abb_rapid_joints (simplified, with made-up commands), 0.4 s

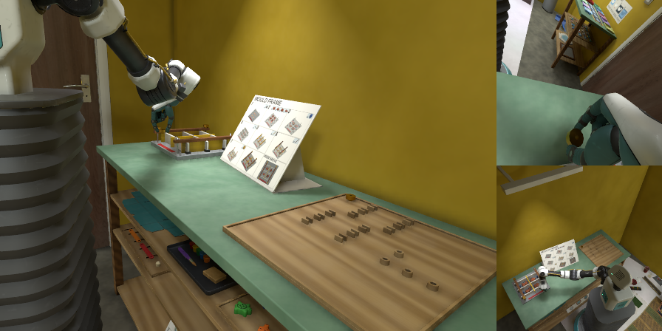R joints 39 27 65 60 -104 -82, 514 -345 899, 0 0 -100, 16 99 0, 12, tips 15 28 124, 16 64 125, 7 45 62, -10 42 56, -22 42 51. Torso joints 395. Base. Camera -813 -345 1126, 93 -25 -27, -25 -97 5
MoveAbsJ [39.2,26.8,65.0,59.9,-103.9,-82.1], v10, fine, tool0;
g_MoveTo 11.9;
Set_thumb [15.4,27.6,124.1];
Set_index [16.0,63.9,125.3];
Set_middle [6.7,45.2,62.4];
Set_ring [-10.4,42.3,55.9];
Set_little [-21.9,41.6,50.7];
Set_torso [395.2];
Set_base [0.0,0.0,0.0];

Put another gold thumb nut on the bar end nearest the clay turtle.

MoveAbsJ [39.9,27.5,63.4,60.1,-103.9,-83.3], v20, fine, tool0;
g_MoveTo 0.0;
Set_thumb [18.2,46.6,118.1];
Set_index [18.6,44.9,119.0];
Set_middle [6.8,44.3,62.9];
Set_ring [-10.7,42.4,55.7];
Set_little [-21.5,41.6,50.7];
